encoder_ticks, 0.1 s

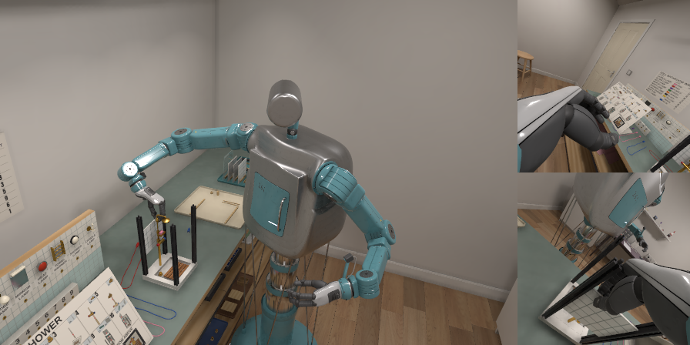R joints 71 57 -80 72 123 -89 -110, 420 -333 234, -1 11 -99, -49 87 10, 0, tips 15 39 124, 20 53 125, 4 54 125. L joints -41 12 43 126 108 -57 4, 268 315 281, 36 -89 -26, -93 -38 0, 31, tips 15 -23 125, 21 -70 125, 4 -70 125. Torso joints 423. Base. Camera 935 902 1125, -57 -68 -46, -78 62 6
2861,2696,1134,2863,3451,1034,791,0,15,39,124,20,53,125,4,54,125,1582,2184,2532,3479,3277,1403,2099,31,15,-23,125,21,-70,125,4,-70,125,423,0,0,2048

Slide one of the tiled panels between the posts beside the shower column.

2854,2693,1134,2857,3448,1039,785,0,18,54,119,20,42,121,4,49,123,1582,2184,2532,3479,3277,1403,2099,31,16,-23,125,21,-70,125,4,-69,125,423,0,0,2048
